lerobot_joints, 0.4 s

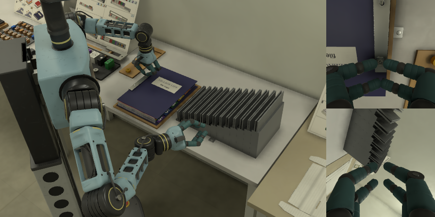R joints -9 64 -44 133 -60 -45 62, 443 -181 170, 96 23 -14, -5 65 76, 9, tips 19 -13 131, 19 13 131, -19 13 131, -19 -13 131. L joints 2 64 -20 114 59 -86 -24, 376 349 53, -1 0 -100, -59 80 0, 7, tips 19 11 109, 19 -13 109, -19 -6 108, -19 7 108. Torso joints 750. Base. Camera 105 -1153 1211, 16 72 -67, 96 -27 -7
{"right_j1.pos": -9.5, "right_j2.pos": 63.6, "right_j3.pos": -43.8, "right_j4.pos": 132.6, "right_j5.pos": -60.1, "right_j6.pos": -45.1, "right_j7.pos": 62.1, "right_grip.pos": 8, "right_thumb_x.pos": 18.5, "right_thumb_y.pos": -12.6, "right_thumb_z.pos": 130.9, "right_index_x.pos": 18.6, "right_index_y.pos": 12.8, "right_index_z.pos": 130.8, "right_middle_x.pos": -18.6, "right_middle_y.pos": 13.0, "right_middle_z.pos": 130.8, "right_ring_x.pos": -18.6, "right_ring_y.pos": -12.9, "right_ring_z.pos": 131.1, "left_j1.pos": 2.0, "left_j2.pos": 63.8, "left_j3.pos": -19.5, "left_j4.pos": 113.5, "left_j5.pos": 59.4, "left_j6.pos": -86.2, "left_j7.pos": -23.9, "left_grip.pos": 7, "left_thumb_x.pos": 18.6, "left_thumb_y.pos": 11.1, "left_thumb_z.pos": 109.1, "left_index_x.pos": 18.6, "left_index_y.pos": -12.5, "left_index_z.pos": 109.1, "left_middle_x.pos": -18.6, "left_middle_y.pos": -6.3, "left_middle_z.pos": 107.6, "left_ring_x.pos": -18.6, "left_ring_y.pos": 6.7, "left_ring_z.pos": 107.6, "t1.pos": 749.9, "forward.pos": 0.0, "left.pos": 0.0, "turn_left.pos": 0.0}

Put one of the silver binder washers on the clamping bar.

{"right_j1.pos": -9.5, "right_j2.pos": 63.6, "right_j3.pos": -43.8, "right_j4.pos": 132.6, "right_j5.pos": -60.2, "right_j6.pos": -45.1, "right_j7.pos": 62.1, "right_grip.pos": 8, "right_thumb_x.pos": 18.5, "right_thumb_y.pos": -12.1, "right_thumb_z.pos": 130.5, "right_index_x.pos": 18.6, "right_index_y.pos": 12.2, "right_index_z.pos": 130.8, "right_middle_x.pos": -18.6, "right_middle_y.pos": 13.1, "right_middle_z.pos": 130.8, "right_ring_x.pos": -18.6, "right_ring_y.pos": -12.3, "right_ring_z.pos": 130.7, "left_j1.pos": 1.8, "left_j2.pos": 63.0, "left_j3.pos": -20.4, "left_j4.pos": 112.5, "left_j5.pos": 58.2, "left_j6.pos": -85.2, "left_j7.pos": -24.3, "left_grip.pos": 0, "left_thumb_x.pos": 18.6, "left_thumb_y.pos": 7.7, "left_thumb_z.pos": 107.0, "left_index_x.pos": 18.6, "left_index_y.pos": -7.4, "left_index_z.pos": 105.9, "left_middle_x.pos": -18.6, "left_middle_y.pos": -4.6, "left_middle_z.pos": 106.0, "left_ring_x.pos": -18.6, "left_ring_y.pos": 5.0, "left_ring_z.pos": 106.0, "t1.pos": 749.9, "forward.pos": 0.1, "left.pos": 0.1, "turn_left.pos": 0.0}
